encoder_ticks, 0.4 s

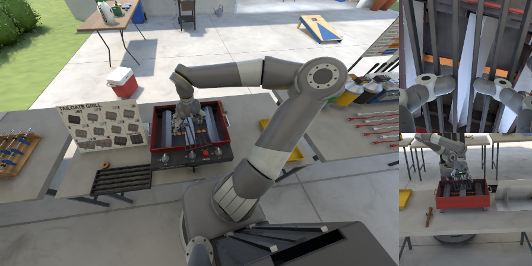R joints 62 49 98 122 -80 93 -60, 462 63 206, 1 -5 -100, -2 100 -5, 24, tips 0 -26 160, 30 94 176, 0 21 161, -30 94 176. Torso joints 655. Base. Head -15 55. Camera 11 138 773, 55 -15 -82, -26 -97 0
2749,2607,3169,3439,1134,3104,1368,24,0,-26,160,30,94,176,0,21,161,-30,94,176,655,0,0,2048,1877,2674

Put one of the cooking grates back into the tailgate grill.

2839,2613,3152,3417,1116,3110,1317,9,0,-3,144,30,94,176,0,-11,139,-30,95,176,657,0,0,2048,1875,2673
